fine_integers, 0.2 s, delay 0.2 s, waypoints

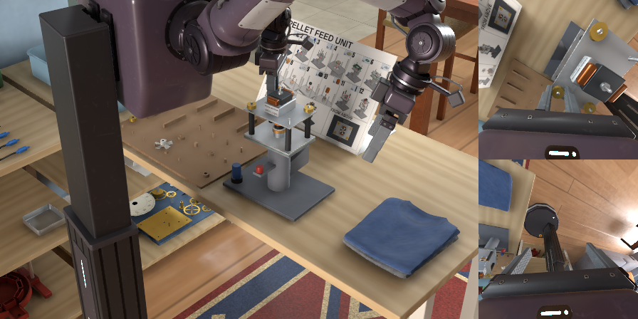R 271 -439 1209, -36 17 -92, -73 -67 16, 110. L 436 107 1023, -1 1 -100, -76 -65 0, 23. Base. Camera -538 -1252 1914, 45 70 -55, 84 -55 -1
27111,-43938,120867,-27889,12776,6447,11000,43630,10656,102269,-28510,13099,140,2306,0,0,0

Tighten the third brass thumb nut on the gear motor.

27098,-43946,120825,-27983,12728,6414,11000,43593,10738,102241,-20744,23523,152,983,-56,-45,-2
